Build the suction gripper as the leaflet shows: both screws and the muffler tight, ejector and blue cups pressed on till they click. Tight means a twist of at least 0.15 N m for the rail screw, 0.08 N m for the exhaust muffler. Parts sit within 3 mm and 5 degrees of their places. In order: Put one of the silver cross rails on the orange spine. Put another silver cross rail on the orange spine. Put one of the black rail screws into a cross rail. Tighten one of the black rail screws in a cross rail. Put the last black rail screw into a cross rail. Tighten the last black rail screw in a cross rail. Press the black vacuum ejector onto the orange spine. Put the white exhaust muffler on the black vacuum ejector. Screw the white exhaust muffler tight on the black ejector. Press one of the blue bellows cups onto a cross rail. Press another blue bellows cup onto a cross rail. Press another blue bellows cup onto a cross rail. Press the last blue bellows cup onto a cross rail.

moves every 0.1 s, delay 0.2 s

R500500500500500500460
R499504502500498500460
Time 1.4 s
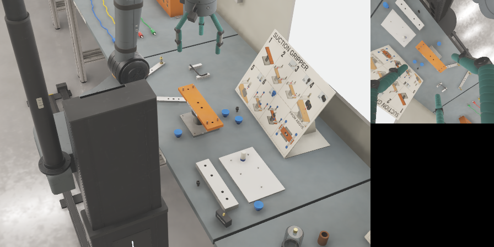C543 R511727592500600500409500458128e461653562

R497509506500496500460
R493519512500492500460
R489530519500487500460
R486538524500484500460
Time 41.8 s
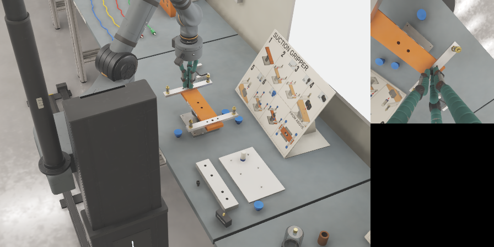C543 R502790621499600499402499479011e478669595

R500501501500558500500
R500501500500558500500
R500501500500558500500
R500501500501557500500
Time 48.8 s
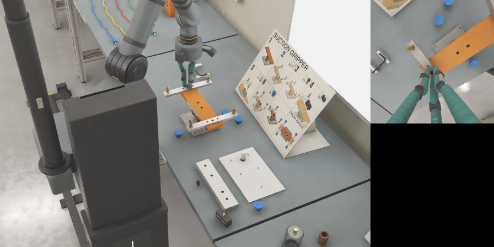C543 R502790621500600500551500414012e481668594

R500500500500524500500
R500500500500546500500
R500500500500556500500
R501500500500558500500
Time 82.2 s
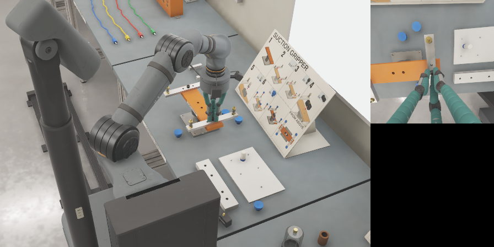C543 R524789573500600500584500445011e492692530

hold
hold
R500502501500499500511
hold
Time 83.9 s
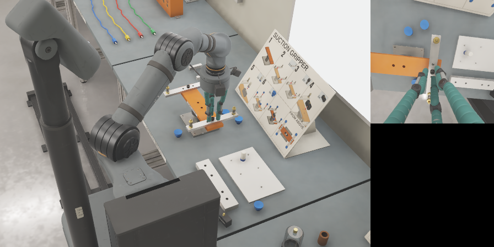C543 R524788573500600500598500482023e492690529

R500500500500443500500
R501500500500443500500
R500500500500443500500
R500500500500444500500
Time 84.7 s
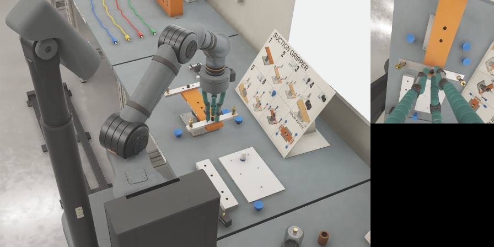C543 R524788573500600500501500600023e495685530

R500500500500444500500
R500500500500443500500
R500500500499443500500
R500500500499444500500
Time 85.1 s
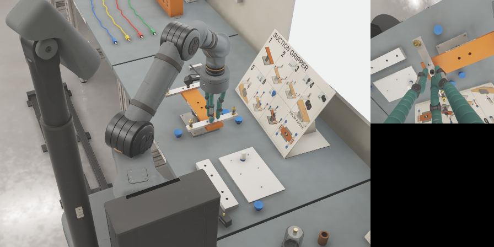C543 R524788573500600501424500565023e496683531

R500500500500443500500
R500500500500443500500
R500500500500443500500
R500500500499444500500
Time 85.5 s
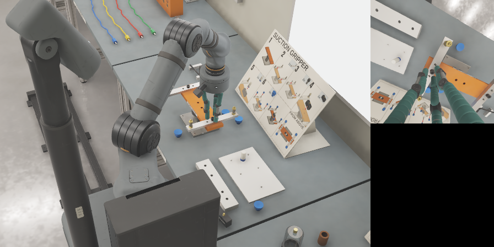C543 R524788573500600500401500484023e498681531

R500500500499443500500
R500500500500443500500
R500501500500443500500
R500502500500444500500
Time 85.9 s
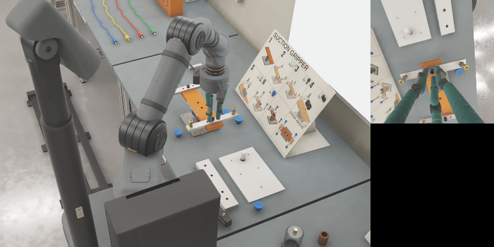C543 R524788573500600500449500414023e500679531

R500503500500444500500
R501503500500447500500e503502501
R501501500499467500500
R499500500
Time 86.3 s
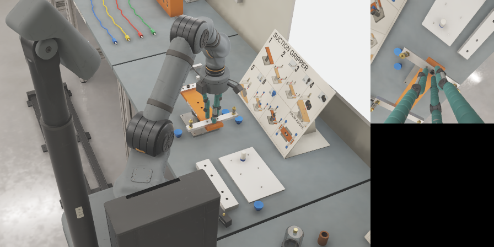C543 R524789573500600500533500406023e503678531

R500500500500499500500
hold
hold
R500501500
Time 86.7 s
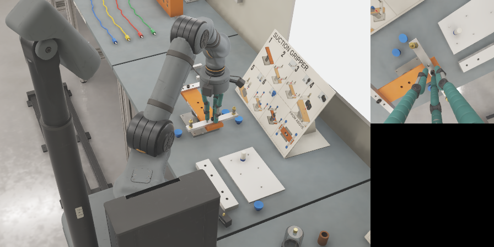C543 R524789573500600500559500419023e503679532

R500502500500500500477
hold
hold
hold
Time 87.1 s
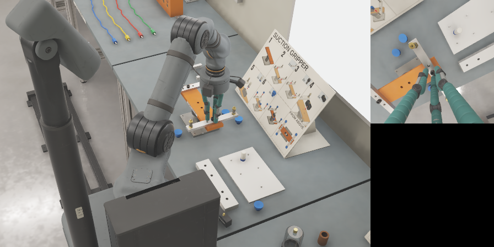C543 R524789573500600500559500419018e503679532

hold
hold
R501501500500504500500
R501501500500524500500
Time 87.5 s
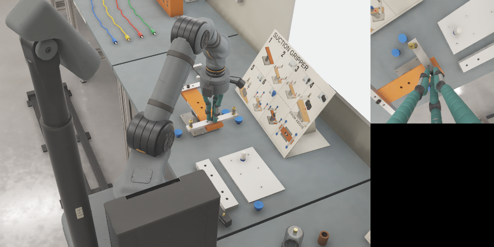C543 R524789573500600500559500419012e503679532

R500501500500546500500
R500501500500555500500
R500501500500557500500
R501501500500557500500
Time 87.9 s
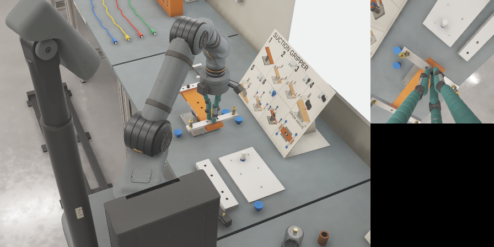C543 R524789573500600500516500401012e502680532

R501501500500557500500
R500501500500557500500
R500501500501557500500
R500501500501557500500
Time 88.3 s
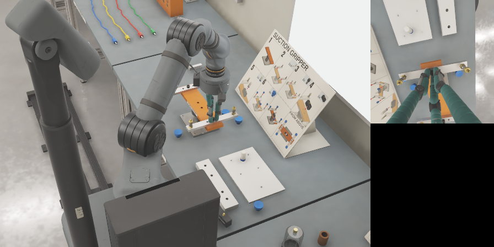C543 R524789573500600500435500424012e500681532

R500501500500557500500
R500501500500557500500
R500501500501557500500
R500501500501557500500
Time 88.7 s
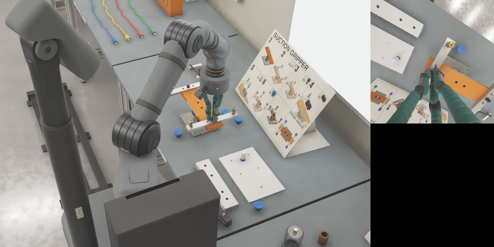C543 R524789573500600500400500501012e499682532

R500501500500557500500
R501501500500557500500
R501501500500557500500
R501501500500557500500
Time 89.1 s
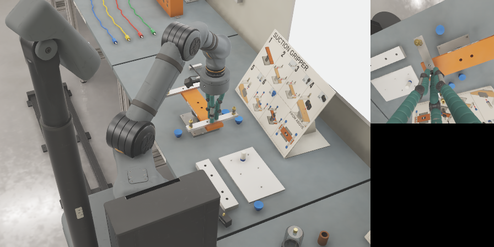C543 R524789573500600500436500577012e497684531

R501501500500557500500
R500501500501558500500e495507498
R500501500500557499500
R500501500500557499500
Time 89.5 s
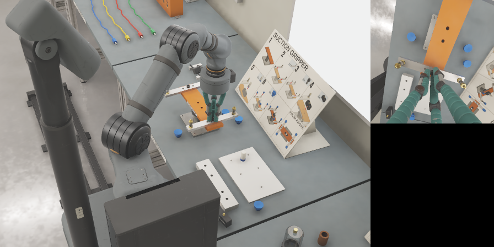C543 R524789573499600500518500598011e496686531

R501501500500557499500
R501501500500557500500
R501502500500557500500
R501502500500556500500
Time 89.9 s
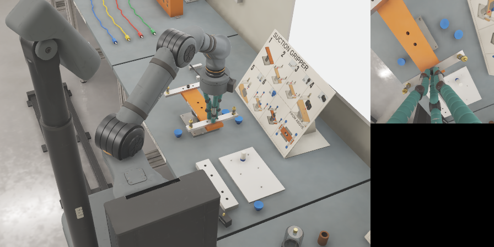C543 R524789573500600500587500549011e493688530

R501502500500557500500
R501502500500557500500
R501502500500553500500
R501502500500533500500
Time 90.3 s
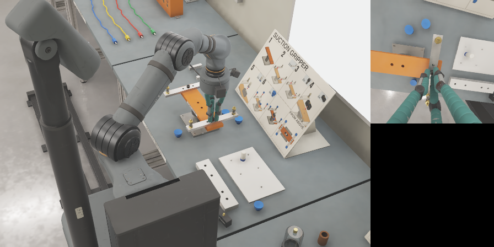C543 R524789573500600500594500466012e492691530

R501502500500511500500
hold
hold
R501502500500499500511
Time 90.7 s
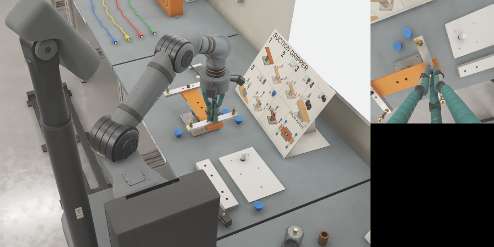C543 R524789573500600500572500431011e492692529

hold
hold
hold
R498502500
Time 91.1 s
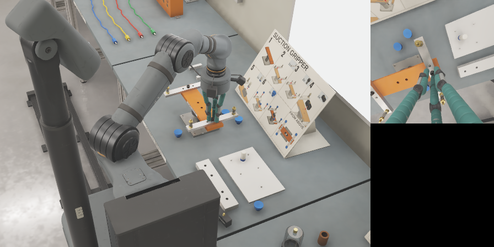C543 R524789573500600500572500431020e492692529

R498499500
R499495500500495499500
R499495501500475499500
R500497500500454500500
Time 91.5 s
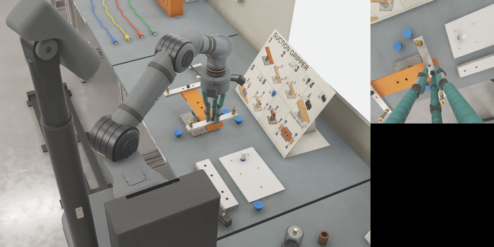C543 R524789573500600500573500432023e492692529

R500499500500445500500
R501500501500443500500
R500500501500442500500
R500500500500443500500
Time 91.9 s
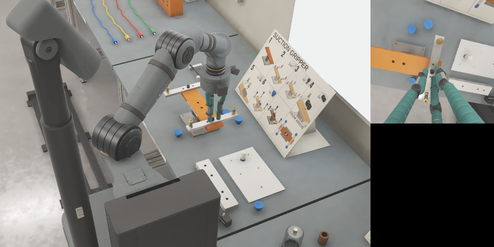C543 R524788573500600500600500493023e492689529

R500500500500444500500
R500500500500444500500e501498500
R500500500500443500500
R499500500500443500500
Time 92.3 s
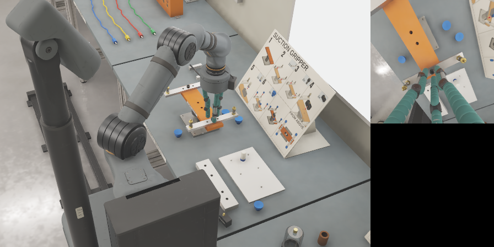C543 R524788573500600500569500572023e494687530

R500500500500443500500
R501500500500443500500
R500500500500444500500
R500500500500443500500
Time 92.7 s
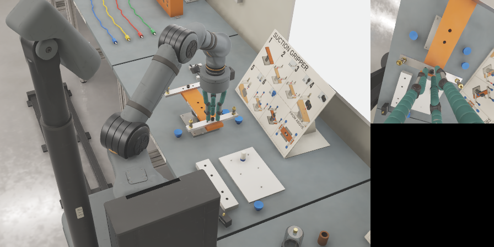C543 R524788573500600500489500599023e495685530

R500500500500443500500
R500500500500443500500
R500500500499443500500
R500500499499443500500
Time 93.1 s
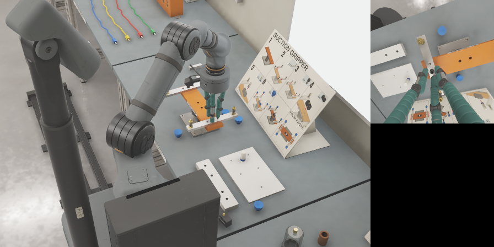C543 R524788573500600501417500555023e496683531

R500500500500443500500
R500500500500444500500
R500500500500443500500
R500500500500443500500
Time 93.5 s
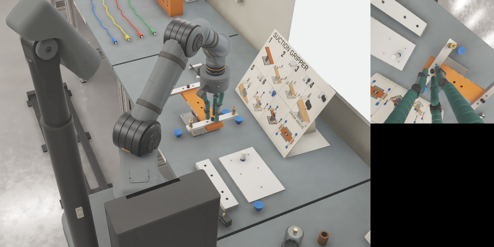C543 R524788573500600500404500472023e498681531

R500500500499444500500
R500500500499443500500
R500501500500443500500
R500502500500443500500
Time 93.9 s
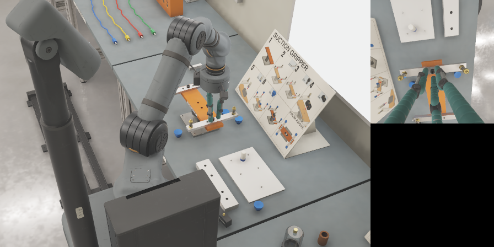C543 R524788573500600500460500408023e500679531

R500503500500443500500
R500503500500446500500
R500501500500467500500
R500500500500490500500
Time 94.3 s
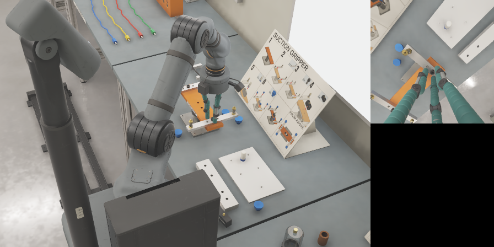C543 R524789573500600500544500410023e503678531

hold
R500500500500500500500
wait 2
R500502500
R500503500500500500477
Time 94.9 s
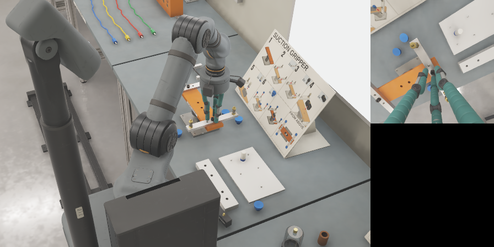C543 R524789573500600500561500421023e503678531

hold
hold
hold
hold
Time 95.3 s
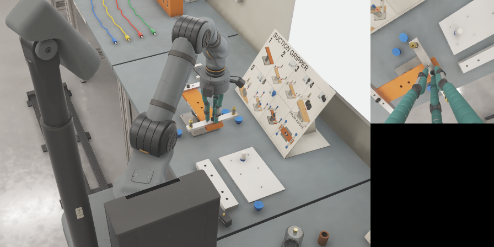C543 R524789573500600500561500421019e504679532

hold
hold
hold
R501501501500504500500
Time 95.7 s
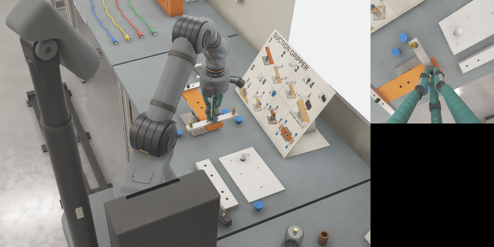C543 R524789573500600500561500421012e504679532

R501501501500524500500
R500501501500546500500
R500501500500556500500e492504501
R500501500500557500500
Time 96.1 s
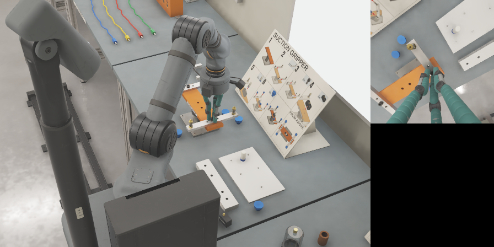C543 R524789573500600500548500412012e503679532

R500501500500557500500
R501501500500558500500
R500501500500556500500
R500501500500556500500
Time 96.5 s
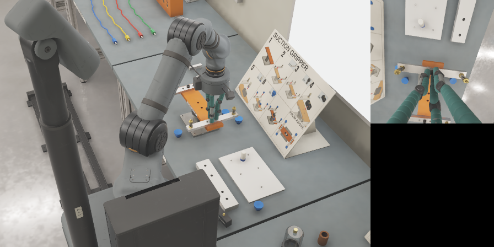C543 R524789573500600500464500407012e501680532

R500501500501557500500
R500501500501557500500
R500501500500557500500
R500501500500557500500
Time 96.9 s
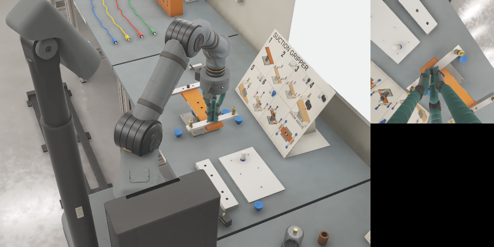C543 R524789573500600500405500467012e499682532

R500501500500557500500
R500501500500556500500
R500501500500556500500
R500501500500557500500
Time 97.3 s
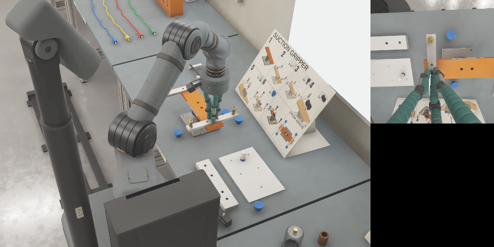C543 R524789573500600500414500552012e497683531

R500501500500557500500
R500501500500557500500
R500502500501557500500
R500502500501557500500
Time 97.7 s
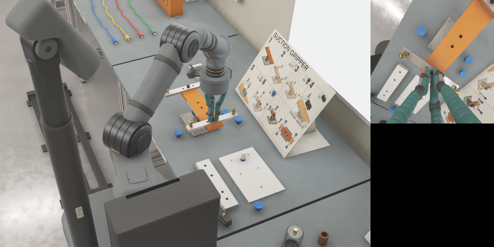C543 R524789573500600499484500599012e496685531

R500502501500557500500
R500502501499557500500e494508498
R500502500500557500500
R501502500500557500500
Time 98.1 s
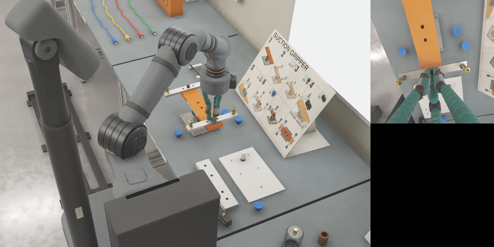C543 R524789573500600500565500576011e495687530

R501502500499557500500
R501502500499557500500
R501502500500557499500
R501502500500553499500
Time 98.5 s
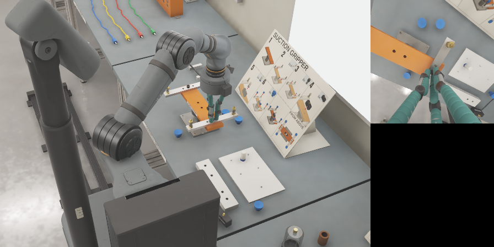C543 R524789573500600500600500498011e493690530

R501502500500533500500
R501502500500511500500
hold
hold
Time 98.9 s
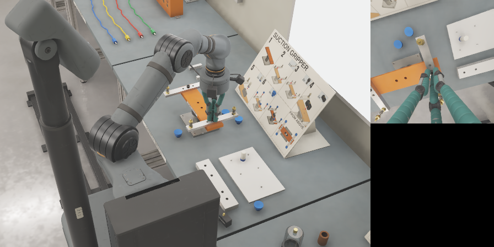C543 R524789573500600500574500433010e492692529

R501502500500499500513
hold
hold
hold
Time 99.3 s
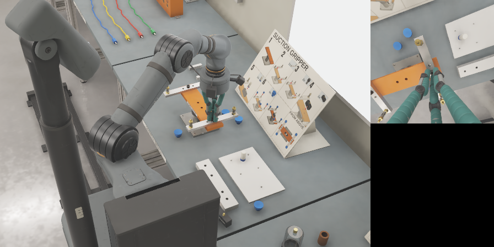C543 R524789573500600500573500432011e492692529

hold
hold
R499502500
R499499500
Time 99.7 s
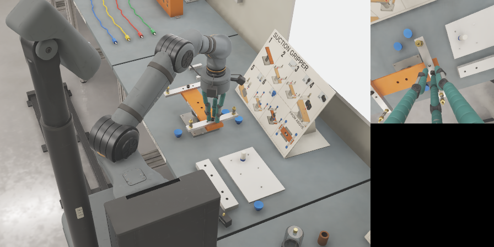C543 R524789573500600500573500432023e492692529

R499495500500495500500
R500495501500475500500
R500497501500454499500
R500499501500445499500
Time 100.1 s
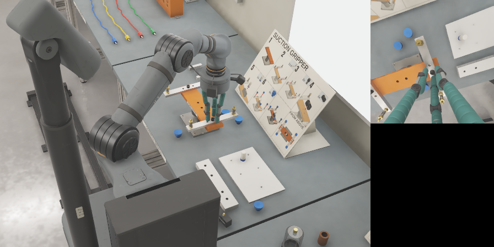C543 R524788573500600500575500434023e492692529

R500500500500443500500
R500500500500442500500
R500500500500443500500
R500500500500444500500
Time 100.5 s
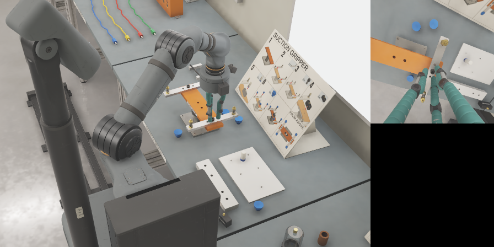C543 R524788573500600500600500505023e493689530

R500500500500444500500
R500500500500443500500
R500500500500443500500
R500500500500444500500
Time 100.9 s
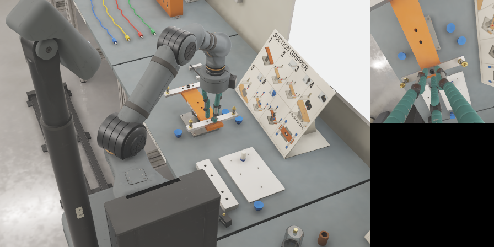C543 R524788573500600500560500580023e494686530

R500500500499443500500
R500500500499442500500
R500500500500443500500
R500500500500443501500e502498499
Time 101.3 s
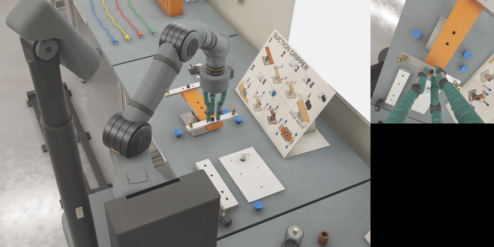C543 R524788573500600500478500598023e496684531

R500500500500443500500
R500500500500443500500
R500500500500444500500
R501500500500443500500
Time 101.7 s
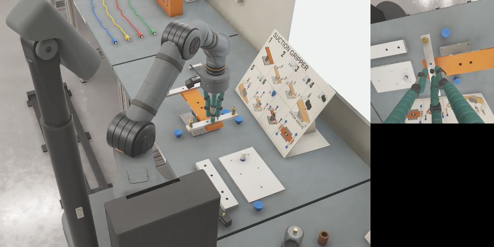C543 R524788573500600500411500545023e497683531

R500500500499443500500
R500500500499443500500
R500500500500443500500
R500500500500443500500
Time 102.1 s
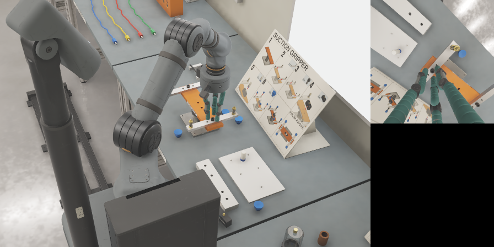C543 R524788573500600500408500461023e499681531

R500500500500443500500
R500501500500443500500
R500502500500443500500
R500503500500443500500
